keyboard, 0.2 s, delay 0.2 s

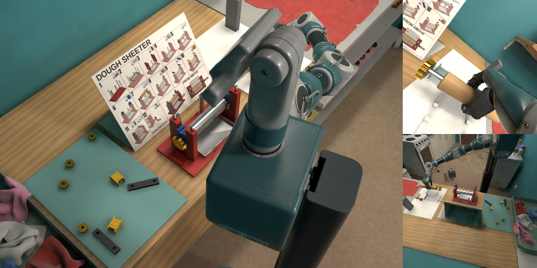R 249 1111 1241, -14 98 11, -75 -17 64, 34, tips 14 19 124, 24 68 125, 6 68 126, -10 43 56, -22 42 51. Base. Camera 1220, 0 80 60, 100 0 0

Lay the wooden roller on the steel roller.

> r11 s1 x15
